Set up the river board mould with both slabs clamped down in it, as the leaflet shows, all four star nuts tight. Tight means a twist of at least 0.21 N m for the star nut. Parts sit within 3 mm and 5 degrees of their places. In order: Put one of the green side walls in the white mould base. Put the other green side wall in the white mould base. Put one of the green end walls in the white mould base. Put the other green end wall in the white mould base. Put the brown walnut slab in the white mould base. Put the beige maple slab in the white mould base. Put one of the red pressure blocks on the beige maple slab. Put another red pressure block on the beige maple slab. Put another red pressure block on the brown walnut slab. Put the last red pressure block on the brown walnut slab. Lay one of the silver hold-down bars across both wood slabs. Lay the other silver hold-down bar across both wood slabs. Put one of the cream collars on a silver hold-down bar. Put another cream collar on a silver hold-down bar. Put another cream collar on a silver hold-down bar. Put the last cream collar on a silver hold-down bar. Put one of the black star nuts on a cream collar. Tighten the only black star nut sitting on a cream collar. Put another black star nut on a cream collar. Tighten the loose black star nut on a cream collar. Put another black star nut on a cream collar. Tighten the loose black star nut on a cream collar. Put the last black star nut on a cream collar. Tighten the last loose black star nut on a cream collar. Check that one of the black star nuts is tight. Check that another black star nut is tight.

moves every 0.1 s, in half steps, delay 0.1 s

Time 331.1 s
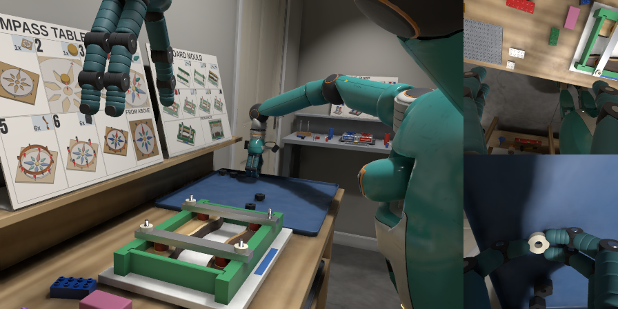C511 R527585589499600500464500407016t500479629i512513631m488511631e582502545 L477505352500600500521500598126t500575645i512426647m488426647e526481307

hold
hold
R499494498
R500484496
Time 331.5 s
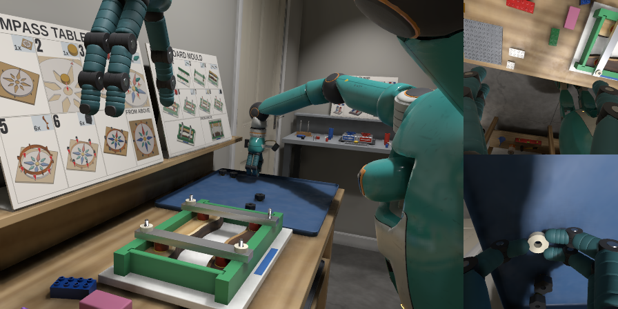C511 R527584589499600500464500407016t500479630i512513631m488510631e582502545 L477505352500600500521500598126t500575645i512426647m488426647e526481307

R502468490
R504452487
R506434481499502498500
R508420476
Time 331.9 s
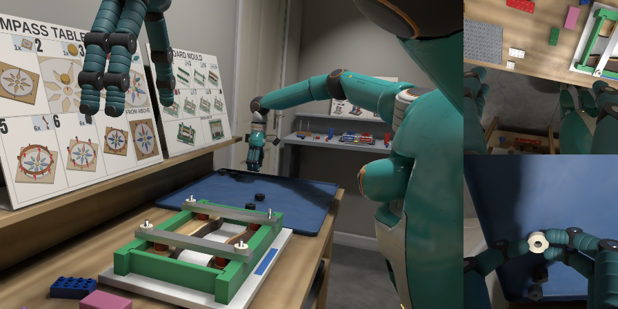C511 R527577587499600500464500407016t500478630i512513631m488510631e586498546 L477505352500600500521500598126t500575645i512426647m488426647e526481307

R506420463e536458500
R505434448t500505497
R501456432t500505498m500497499
R499480420
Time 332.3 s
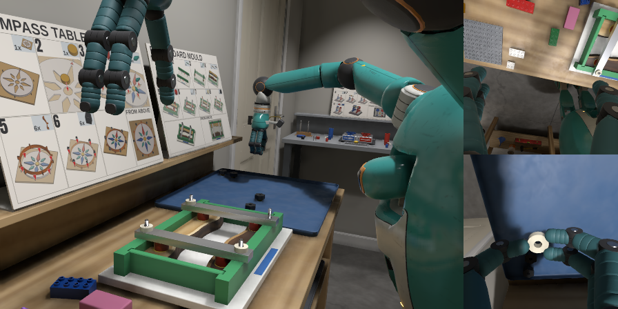C511 R528560579499600500463500407016t500479630i512513631m488510631e594489546 L477505352499600500521500598126t500575645i512426647m488426647e527480307

R496488417t500504499i500496498
R495494415
R496498412
R496500410
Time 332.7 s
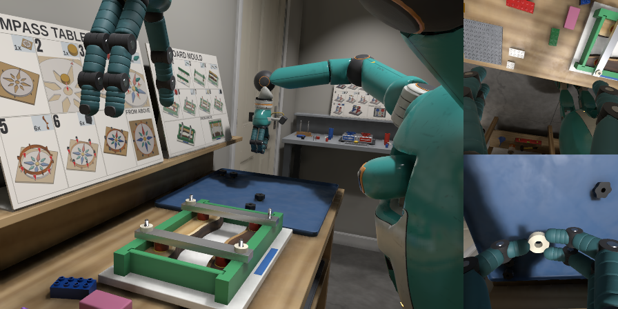C511 R528557561500600500463500407016t500479630i512513632m488510631e600487546 L477505352500600500521500598126t500575645i512426647m488426647e526480307

R499502411
R498500409
R496498410e485486492
R493498407
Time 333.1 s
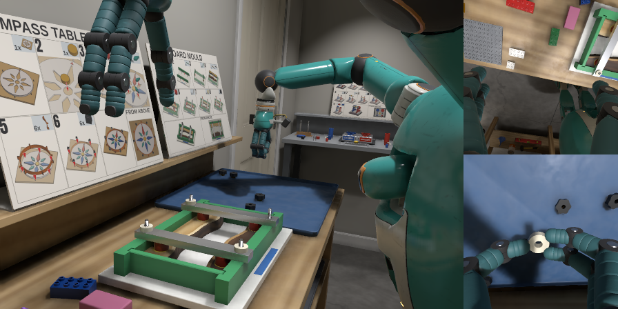C511 R527557541500600500463500407016t500479630i512513632m488510632e601486546 L477505352500600500521500598126t500575645i512426647m488426647e526480307

R494500409
R496502410
R498500409i500495497
R498498409
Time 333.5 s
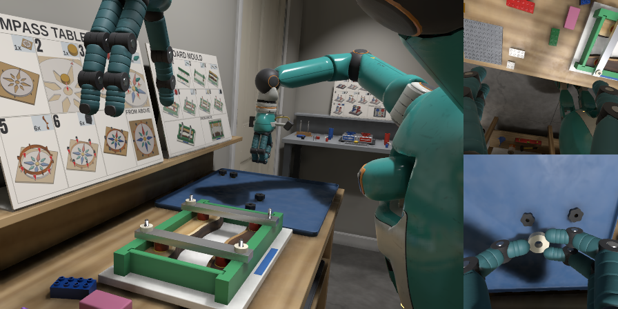C511 R526557520500600500463500407016t500479630i512513632m488510632e595483544 L477505352500600500521500598126t500575645i512426647m488426647e526481307

R497500411e459480481
R497502411
R498500413
R497498411
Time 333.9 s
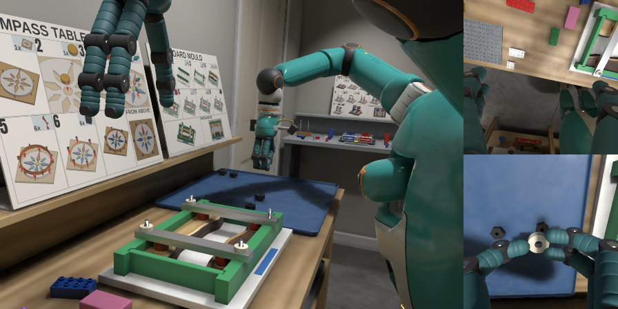C511 R526558500500600500463500407016t500479630i512513632m488510631e586480540 L477506352500600500521500598126t500575645i512426647m488426647e526481307

R497500411
R499500411e441480460
R497500411
R496500410
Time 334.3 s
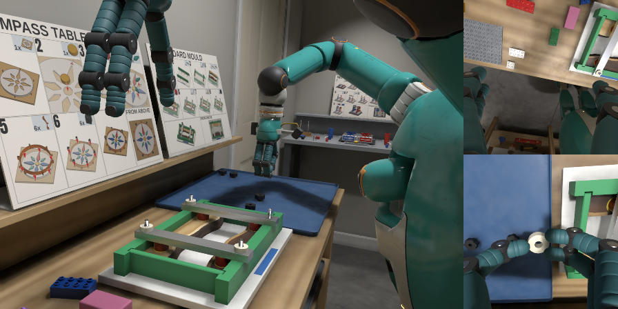C511 R525557481500600500463500407016t500479630i512513632m488510631e573476533 L477505352500600500521500598126t500575645i512426647m488426647e526481307

R499504411e438484444
R498502413
R498506413
R496512417
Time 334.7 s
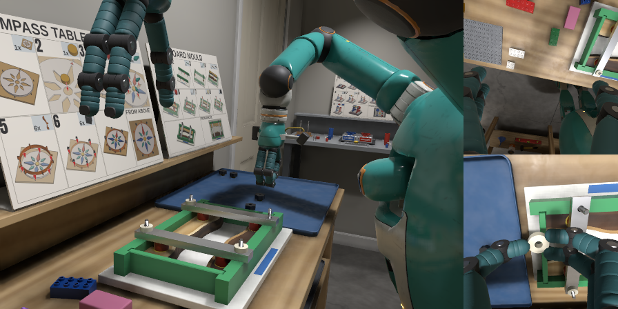C511 R525558461500600500463500407016t500479630i512513632m488510631e560472521 L476506352500600500521500598126t500575645i512426647m488426647e526481307

R496524435e456498444
R498530461
R500526482
R501520497
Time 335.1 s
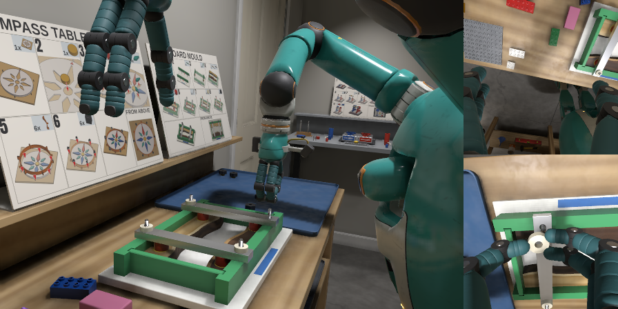C511 R524562446500600500463500407016t500479630i512513632m488510631e550472509 L477505351500600500521500598126t500575645i512426647m488426647e526481307

R499510503
hold
hold
hold
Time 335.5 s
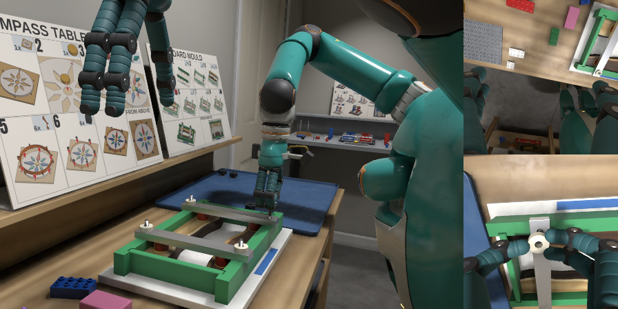C511 R524565446500600500463500407016t500479630i512513632m488510631e549474508 L477505352500600500521500598126t500575645i512426647m488426647e526481307

R500500500498500501500
R499502498497500504500
R499502498496500505500
R500500500496500505500
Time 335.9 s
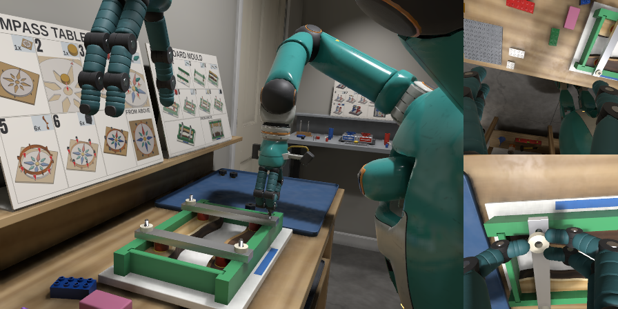C511 R524565446498600498463498407016t500479630i512513632m488510631e549474509 L477505352500600500521500598126t500575645i512426647m488426647e526481307

R500500500497500504500
R500502500497500504500
R500502500497500504500
hold
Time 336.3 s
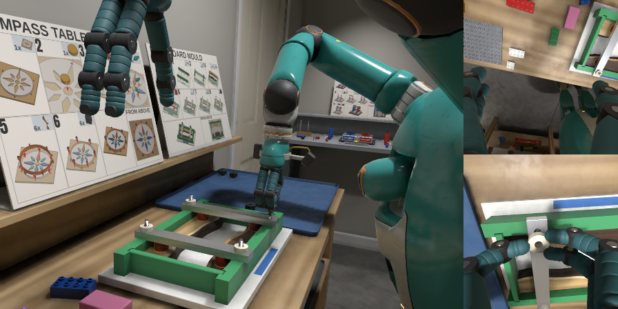C511 R524565446495600496463494407016t500479630i512513632m488510631e550474510 L477505352500600500521500598126t500575645i512426647m488426647e526481307

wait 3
R500502500
hold
R500502500
R500504500
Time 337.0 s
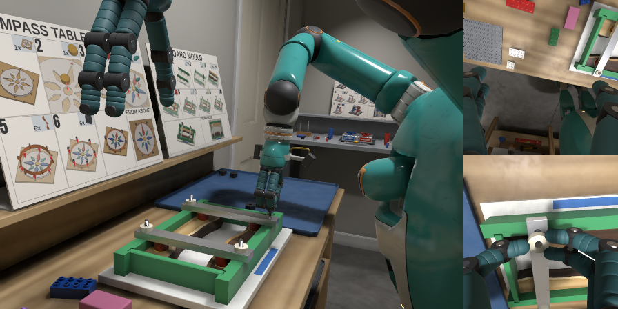C511 R524566446495600495463494407016t500479630i512513632m488510631e550474511 L477505352500600500521500598126t500575645i512426647m488426647e526481307

hold
R498504501
R498504501
hold
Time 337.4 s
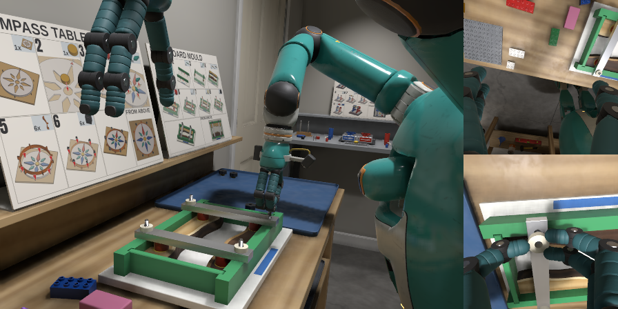C511 R524566446495600495463494407016t500479630i512513632m488510631e550474511 L477505352500600500521500598126t500575645i512426647m488426647e526481307

R500504500
R500506500
R500508500
R501510502i500494496
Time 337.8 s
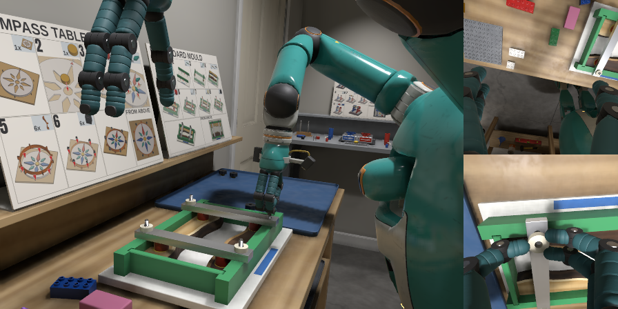C511 R524567446495600495463494407016t500479630i512513632m488510631e550475510 L477505352500600500521500598126t500575645i512426647m488426647e526481307

R501510502
R501508502i500494497
R500498500m500496498
R500494500
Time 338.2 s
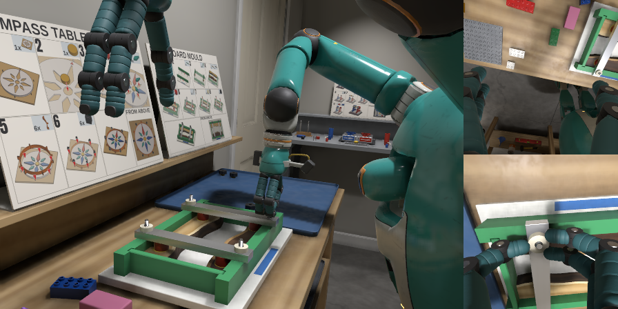C511 R524569446495600495463494407016t500479630i512513631m488510631e549476510 L477505351500600500521500598126t500575645i512426647m488426647e526481307

Ri500494496
hold
hold
hold
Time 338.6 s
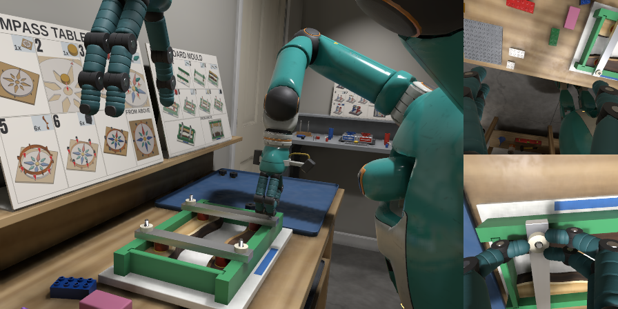C511 R524569446495600495463494407016t500479630i512513631m488510631e549476510 L477505352500600500521500598126t500575645i512426647m488426647e526481307

hold
R500504500
R500506500
R500508500
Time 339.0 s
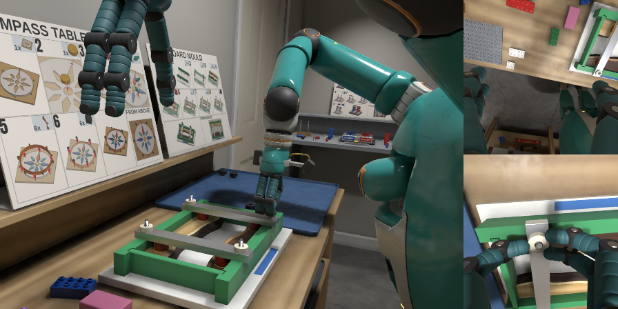C511 R524569446495600495463494407016t500479630i512513631m488510631e549476510 L477505352500600500521500598126t500575645i512426647m488426647e526481307

R500508500
R500506500
R500504500
hold
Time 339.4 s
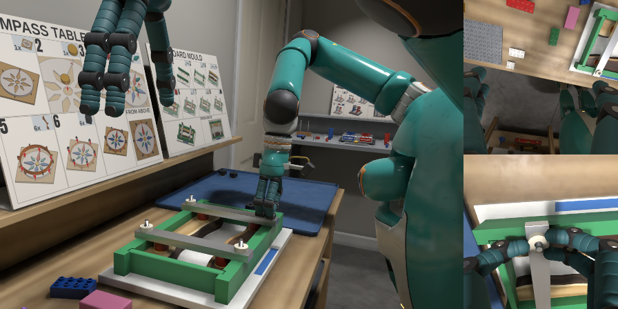C511 R524570446495600495463494407015t500479630i512513631m488510631e549477510 L477505352500600500521500598126t500575645i512426647m488426647e526481307

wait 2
Rt500502499i500497498m500498499
Rt500501500i500499500m500499500
Rt500499500i500501500m500501500
Rt500497500i500503500m500503500
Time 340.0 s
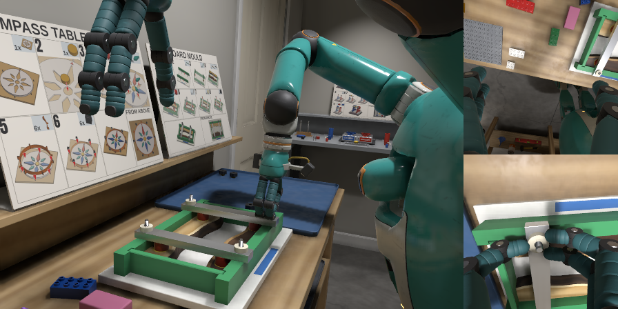C511 R524571446495600495463494407016t500479630i512513631m488510632e548477510 L477505352500600500521500598126t500575645i512426647m488426647e526481307

Rt500496500i500504500m500504500
Rt500493499i500510499m500511499
Rt500494500i500511499m500513499
Rt500499499i500508499
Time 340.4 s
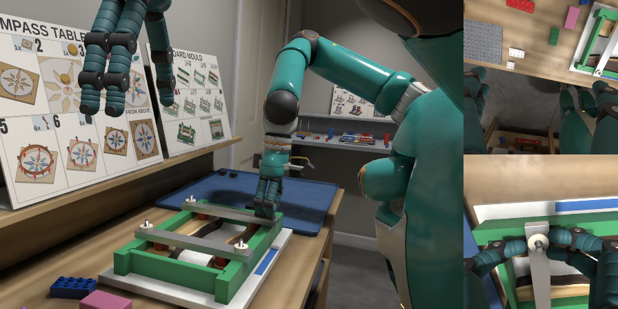C511 R524571446495600495463494407024t500475630i512517631m488515632e548477510 L477505352500600500521500598126t500575645i512426647m488426647e526481307

Ri500504500
hold
Rt500501500
hold
hold
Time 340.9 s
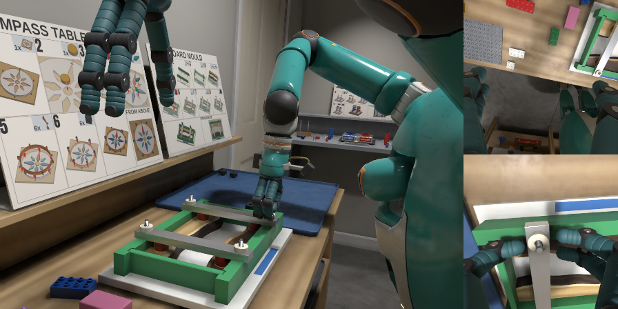C511 R524571446495600495463494407035t500473629i512525631m488525631e548477510 L477505352500600500521500598126t500575645i512426647m488426647e526481307

hold
R500494500502500499500
R500484500
R497468499503500496500
R497454504504498495500i500501500
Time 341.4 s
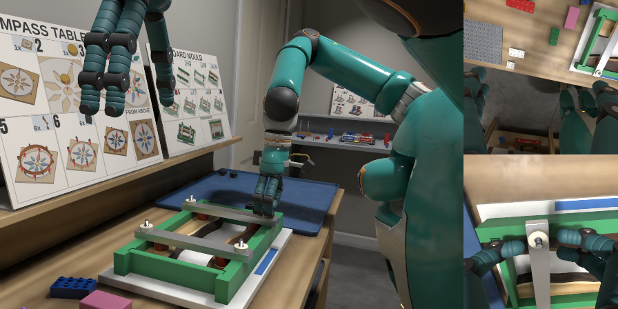C511 R524568446496600496463495407035t500473629i512525631m488525631e549476510 L477505352500600500521500598126t500575645i512426647m488426647e526481307

R496452518504490495500
R497458533504480495500t500499500m500501500
R496476545503472496500
R494492550501470497500i500501500e526504534
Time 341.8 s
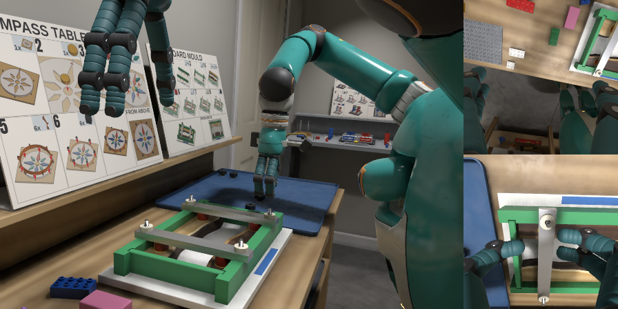C511 R523558451499600499473499404036t500473629i512526631m488526631e553473513 L477505352500600500521500598126t500575645i512426647m488426647e526481307

R495500552502468499500
R496500554500468500500t500499500i500501500m500501500
R498502553500470500500i500501500
R495500552501468502500t500499500i500501500m500501500
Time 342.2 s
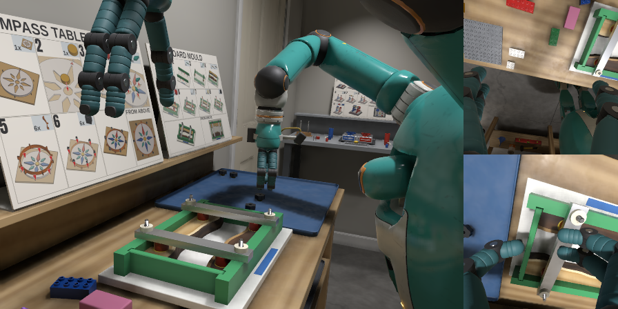C511 R522558463500600499497499400037t500472629i512526631m488526631e559475521 L477505352500600500521500598126t500575645i512426647m488426647e526481307

R494502550502468499500t500499500i500501500m500501500
R494502550502468499500t500499500i500501500m500501500
R494502550500468500500i500501500m500501500
R495502552500468500500t500499500i500502500m500501500e531506525
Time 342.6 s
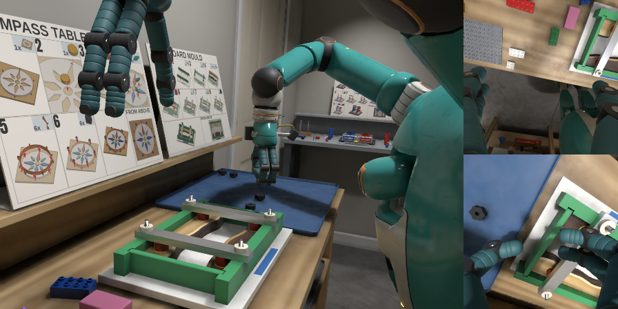C511 R521558474500600500522500402039t500471629i512527631m488527631e565478529 L477505352500600500521500598126t500575645i512426647m488426647e526481307

R496502554500470500500t500499500m500501500
R496502554501470502500t500498500m500502500
R496504554500468500500
R494502555500468500500i500501500
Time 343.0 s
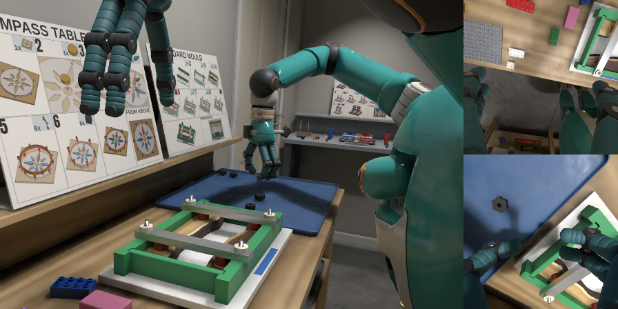C511 R520559486500600499544500410042t500470629i512529631m488529631e572480534 L477505352500600500521500598126t500575645i512426647m488426647e526480307

R496506554500468500500
R497510551502468499500
R497522547503468501500
R495536543501470502500
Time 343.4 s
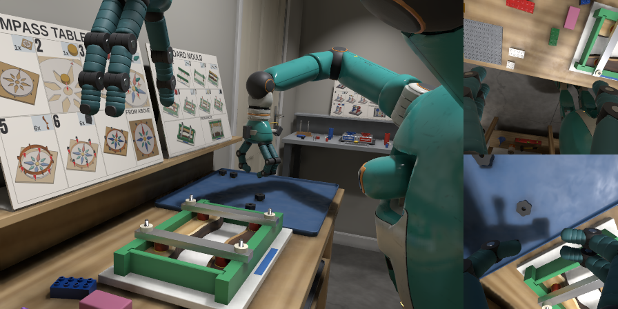C511 R519561498500600500565499424043t500469629i512530631m488530631e578483538 L477505352500600500521500598126t500575645i512426647m488426647e526480307

R497554538500472500500e505518509
R499566532500474500500
R500564518500484500500
R501552506
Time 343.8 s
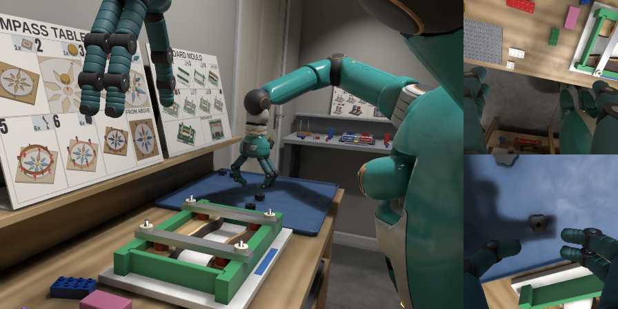C511 R519573505501600500579499439043t500469629i512530631m488530631e579488541 L477505352500600500521500598126t500575645i512426647m488426647e526481307

R500534500
R500520500
R500508500
hold
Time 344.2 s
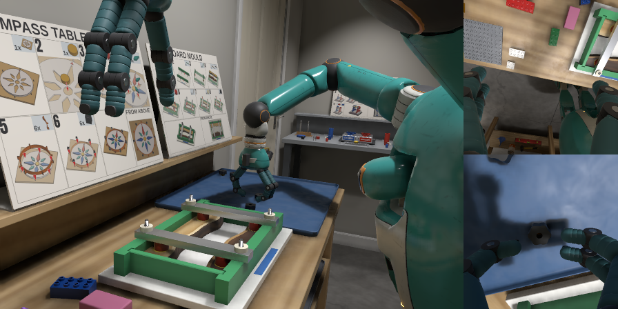C511 R519580506501600500579499439043t500469629i512530631m488530631e577491541 L477505352500600500521500598126t500575645i512426647m488426647e526481307

hold
R500504500
R498508501
R498512501
R497516499
